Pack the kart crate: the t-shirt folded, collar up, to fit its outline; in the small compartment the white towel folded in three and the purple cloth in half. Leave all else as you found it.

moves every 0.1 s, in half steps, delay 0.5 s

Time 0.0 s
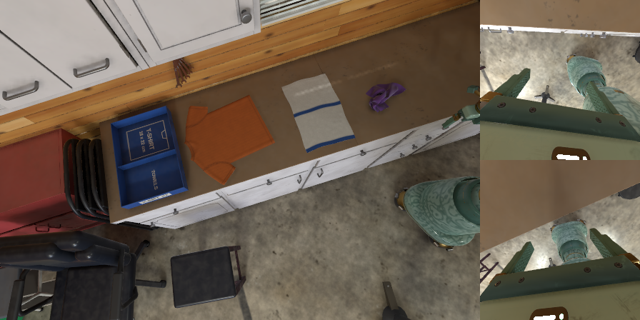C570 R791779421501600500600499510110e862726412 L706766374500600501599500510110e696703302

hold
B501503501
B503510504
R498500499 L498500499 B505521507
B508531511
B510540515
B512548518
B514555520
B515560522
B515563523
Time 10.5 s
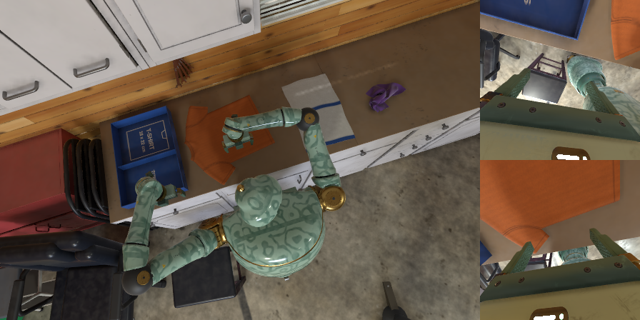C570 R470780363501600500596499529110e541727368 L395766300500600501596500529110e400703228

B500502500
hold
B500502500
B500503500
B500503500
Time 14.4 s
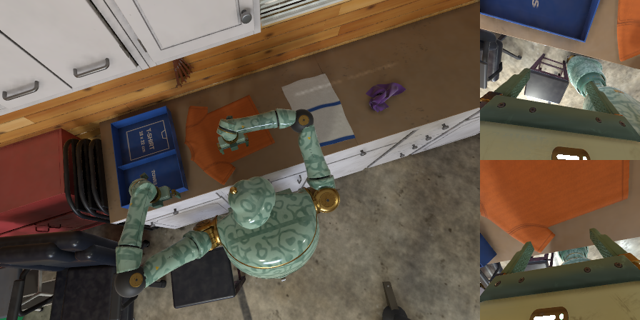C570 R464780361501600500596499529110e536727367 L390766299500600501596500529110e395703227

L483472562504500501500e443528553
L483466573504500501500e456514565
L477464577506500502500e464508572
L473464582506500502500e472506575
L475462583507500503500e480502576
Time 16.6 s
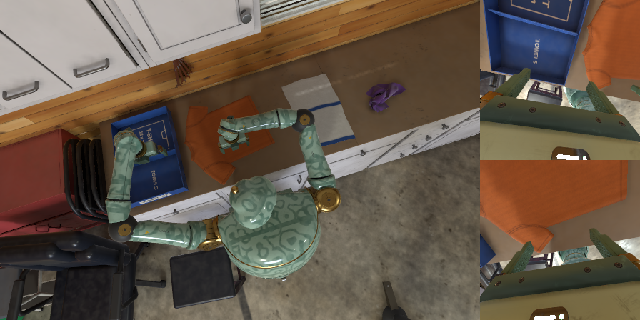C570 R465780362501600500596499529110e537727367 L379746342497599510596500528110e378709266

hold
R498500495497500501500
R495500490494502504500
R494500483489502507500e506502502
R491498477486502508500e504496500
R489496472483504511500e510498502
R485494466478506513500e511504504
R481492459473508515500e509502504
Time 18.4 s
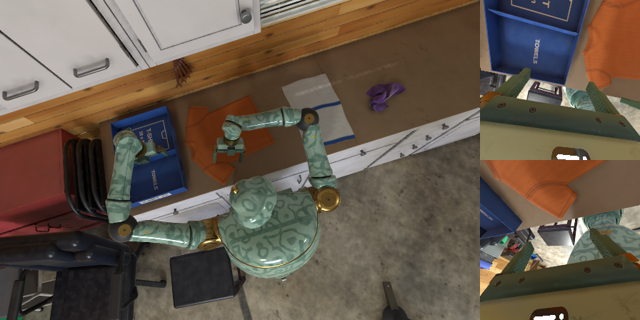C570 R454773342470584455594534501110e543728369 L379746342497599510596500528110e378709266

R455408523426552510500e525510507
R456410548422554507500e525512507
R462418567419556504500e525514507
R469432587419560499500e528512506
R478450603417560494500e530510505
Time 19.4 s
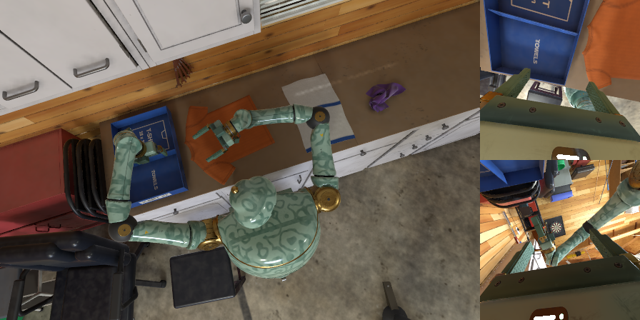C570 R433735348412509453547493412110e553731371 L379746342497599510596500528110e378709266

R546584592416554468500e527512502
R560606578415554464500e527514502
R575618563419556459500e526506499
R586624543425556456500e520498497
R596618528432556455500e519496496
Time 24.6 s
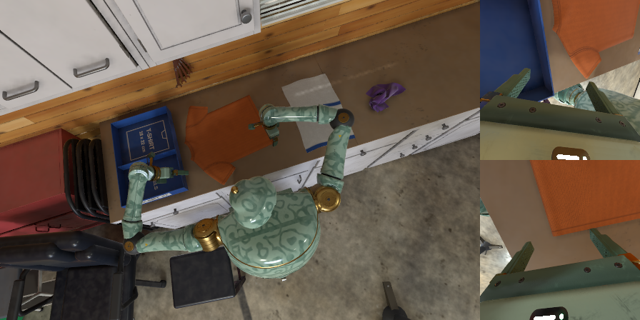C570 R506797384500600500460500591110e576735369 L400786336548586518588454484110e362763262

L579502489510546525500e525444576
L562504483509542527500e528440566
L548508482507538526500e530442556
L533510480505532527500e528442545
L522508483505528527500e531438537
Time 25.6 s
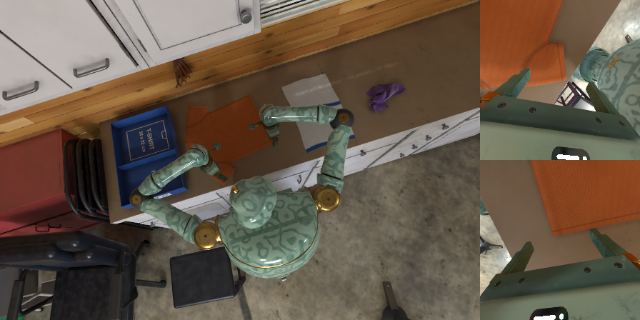C570 R506797384500600500460500591110e576735369 L444789338523597499556486418110e372745298

L498500495500506506500
hold
hold
hold
R501500498500500500485 L501502498502500501486
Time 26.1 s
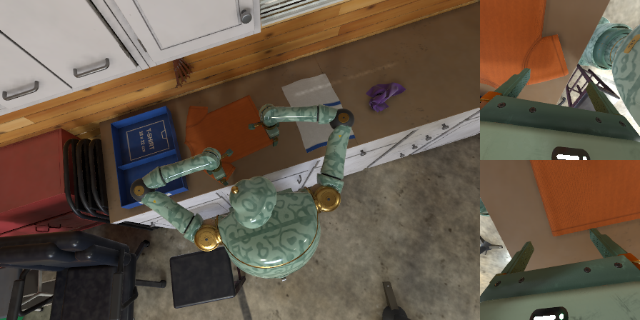C570 R506797384500600500460500591110e576735369 L445791335503600500542499409110e378733304

R501510498 L499516497
R501524498500500500469 L497532497500500500467
R500534500 L495544496
R500538500500500500478 L496550494500500500479
R501540498 L496554494
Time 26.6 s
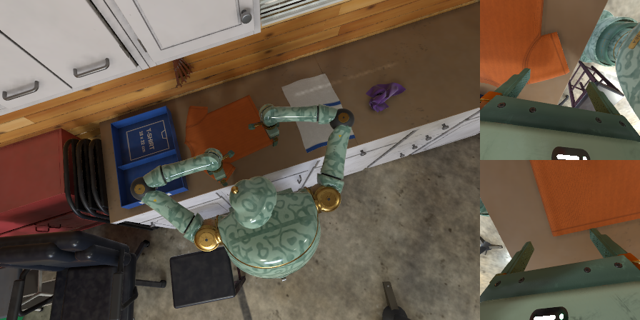C570 R506797384500600500460500591110e576735369 L445791334500600500540500408110e379731304

R501540498500500500486 L494554493500500500486
R501538498 L495548496
R501530498 L497540497
R501516498 L497522497
L499506497
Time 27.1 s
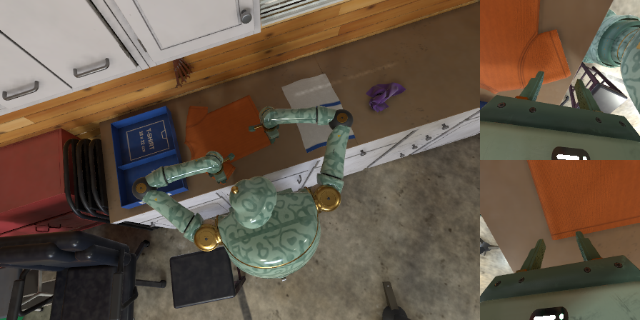C570 R506804384500600500459500591052e576740371 L444801333500600500540500408054e378738306

hold
hold
hold
L501500498
hold
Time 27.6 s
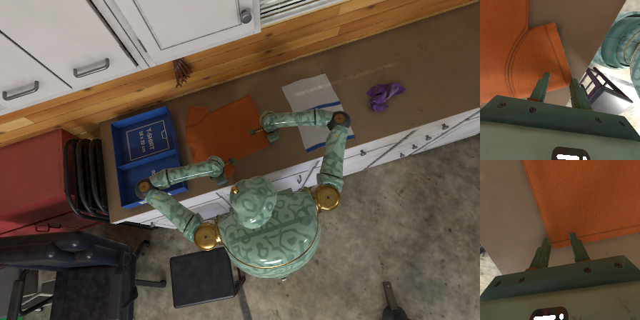C570 R506812383500600500459500591038e576744371 L443811333500600500540500408040e377744306

hold
hold
R500504500 L500504500
R500508500 L500508500
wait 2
R501498498
hold
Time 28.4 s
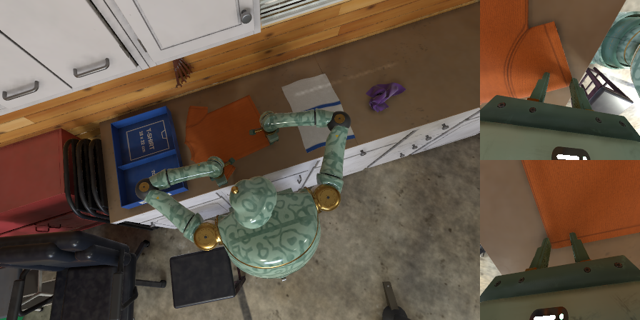C570 R506812383500600500459500591038e576744371 L443812333500600500540500408040e377745306

hold
R501502498 L501502498
R501504498 L501506498
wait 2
R500500500
hold
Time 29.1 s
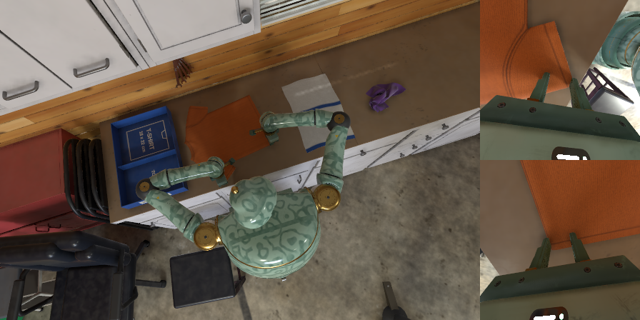C570 R506813383500600500459500591038e576745372 L443813333500600500540500408040e377745307

R500500500500500500494 L501504498500500500493
hold
R500502500500500500495 L500502500500500500495
hold
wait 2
R501500498500500500494 L500504500500500500494
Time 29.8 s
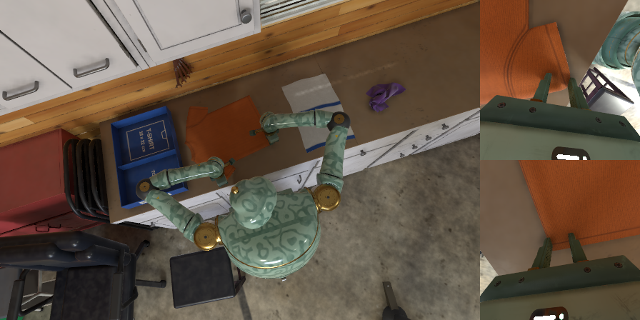C570 R506813383500600500459500591032e576745372 L443813333500600500540500408033e377745307

hold
hold
R500500500500500500496 L500502500500500500495
hold
hold
R500500500500500500494 L499504497500500500494
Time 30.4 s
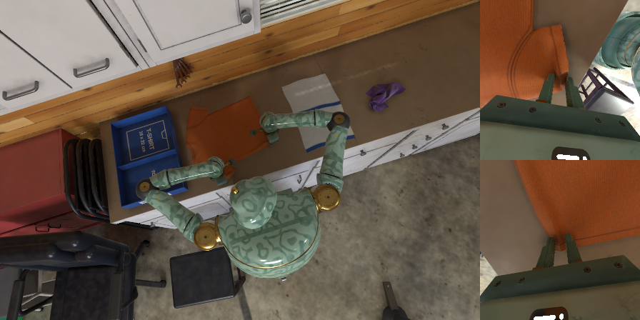C570 R506814383500600500459500591021e576745372 L443813333500600500540500408023e377745307

hold
hold
hold
R500500500500500500494 L500502500499500502494
R500500500500500500494 L500502500499500502494
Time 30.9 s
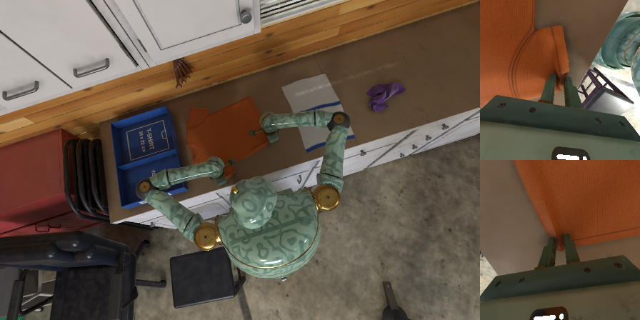C570 R506814383500600500459500591012e576745372 L443813333500600500540500408012e377745307

L500504500500500500500
hold
hold
hold
hold
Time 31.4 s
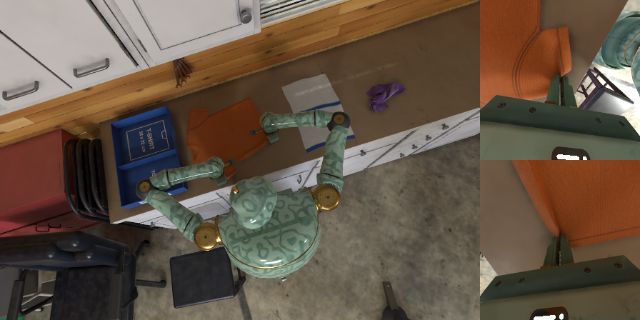C570 R506814383500600500459500591004e576745372 L443813333500600500540500408005e377745307

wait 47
R501498496498500499500 L501498496496500499500
R503494493496500499500 L503494493493500497500
R507490488494500498500 L505490487489500496500
R509488482494500498500 L507486481487500495500
R510490478494500498500 L510484478485500494500
R512492475495500496500 L512486475484500492500
R514494469493500495500 L513488471482500491500
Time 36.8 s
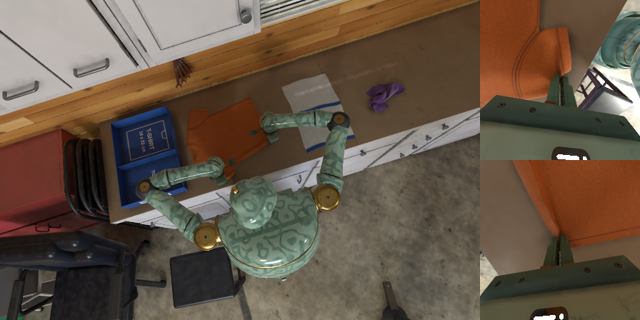C570 R506813383500600499459501591004e576745372 L443812332501600498540497409005e377745307

R515494465493500497500 L513490466481500493500
R515496465494500498500 L515492465483500494500
R514498469496500499500 L514494469487500495500
R508498479 L508496479491500496500
hold
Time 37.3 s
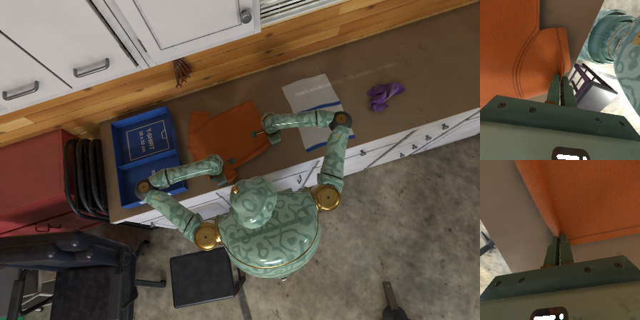C570 R509811377503600494460507591004e577743371 L446809326507599484540483410005e377744306

R501500498498500499500
hold
hold
hold
hold
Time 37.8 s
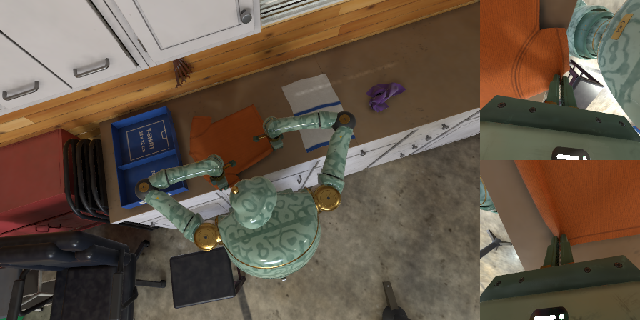C570 R512810371504600491460510591004e580742370 L448808320511596475539472412005e377744306

hold
hold
L501500498
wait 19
Re503522503
Re509548505
Re509562505
Re503562503
Re501562503
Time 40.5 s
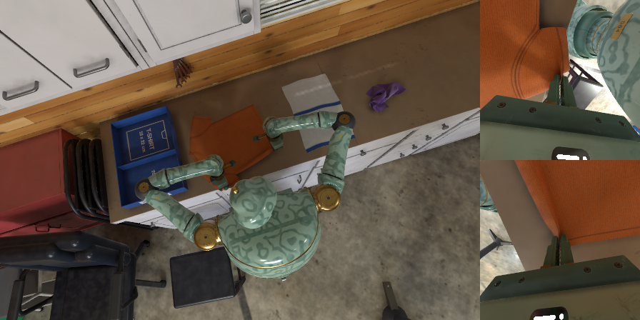C570 R512810371504599490460511591004e580742370 L448808320511596474539472412004e377744306

Re500560500
R500498500e498540499 L499492502
R498492499e496514500 L496480505502500501500
R497490501 L495472509504500501500
R497488503 L491470512504498501500
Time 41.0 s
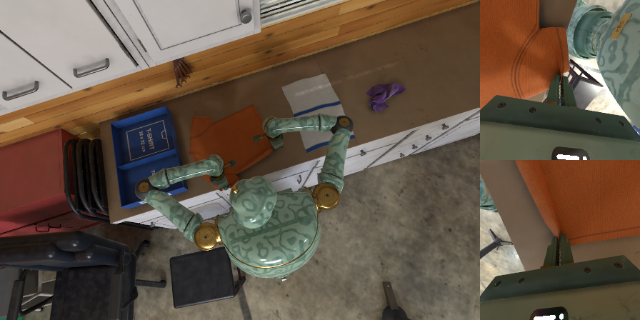C570 R512810371504599490460511591004e581756371 L448808320511596474539472412004e377744306

R497488503498500499500 L490470515
R495490502496500499500 L490470520502500501500
R494490504496500499500 L489470524
R493490506496500499500 L486472527502500501500
R495490509494500498500 L483474532
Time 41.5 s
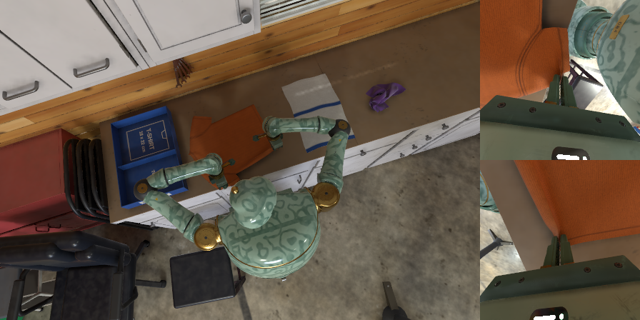C570 R511809372504599490459511591004e580760371 L447803322510597476539474412004e377741305

R495490509495500496500 L481476538
R495492513493500495500 L478478547
R492492514491500496500 L475478555
R492492516491500496500 L474482558
R494494517491500496500 L473488560
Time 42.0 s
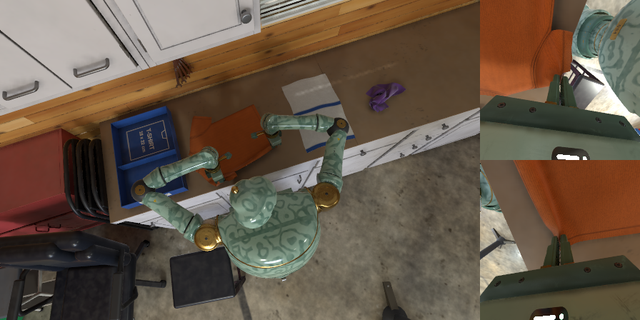C570 R510806373506599486460515590004e578758372 L444795329510597478540475412004e377737303

R494498517491500496500 L474498558499500502500
R493502519489500494500 L474506558497500501500
R491504518489500494500 L474514558494500498500
R491504518489500494500 L474520558491500496500
R492506516489500496500 L476524553491500496500
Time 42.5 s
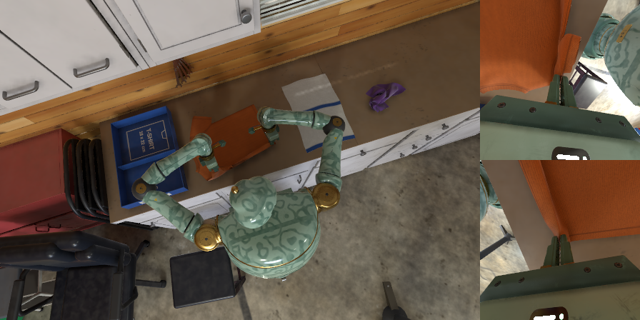C570 R508804377509597479460523589004e573756373 L437791343511597477539475412004e379735306

R494506515489500496500 L480526548491500496500
R496506511489500496500 L483526540493500497500
R495506509489498494500 L485526533493500497500
R495506507491500495500 L487526527493500497500
R495506507491500495500 L488528525495500496500
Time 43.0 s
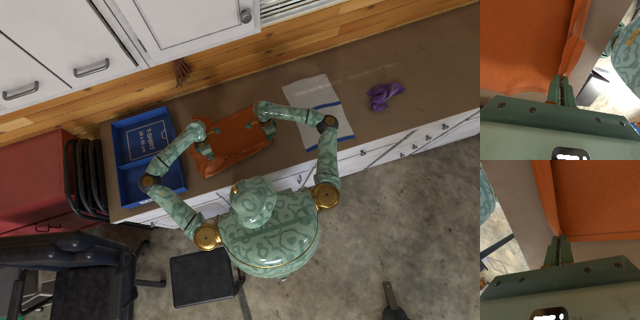C570 R506805382514594469462534586004e566756374 L431794358513595471539468413004e384739314

R498506506491500496500 L490528522495500496500
R498506506493500497500 L491528518494500498500
R499508504494500498500 L495526513494500498500
R499508502494500498500 L496524509496500499500
R500506500e491494501 L496516505
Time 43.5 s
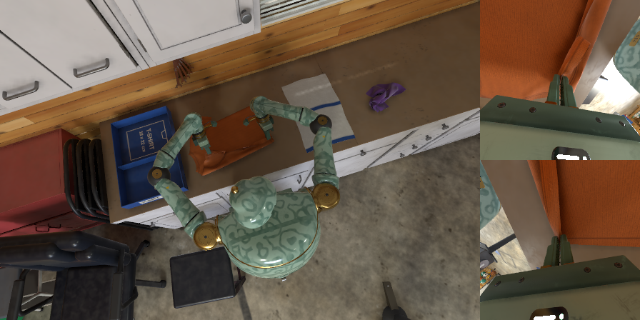C570 R504807385518590460463544582004e559756375 L427801367516592464537460416004e390745321

hold
hold
hold
hold
hold
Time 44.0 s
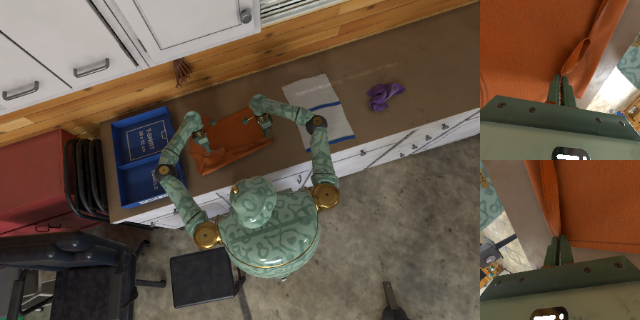C570 R504809386520587455464549579004e556756375 L425808371518590460536456418004e393750324

L500498500
hold
L502498501
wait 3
R499498502 L497500503
R499498504 L495500507
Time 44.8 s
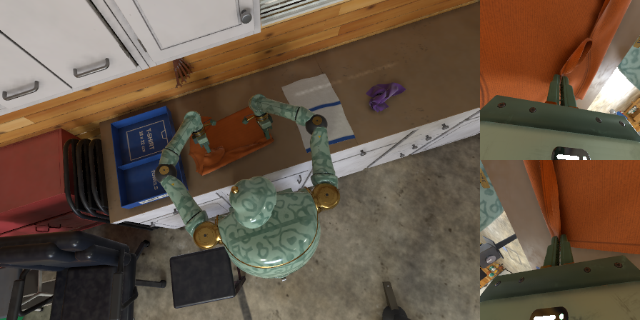C570 R504809386520587455464549580004e556756375 L425808371518590460537456418004e393750324

R496496505 L496500511
R495496507502500501500 L495502513
R498496506504500501500e500506500 L496502511
R499498504 L496500509
R499500502
hold
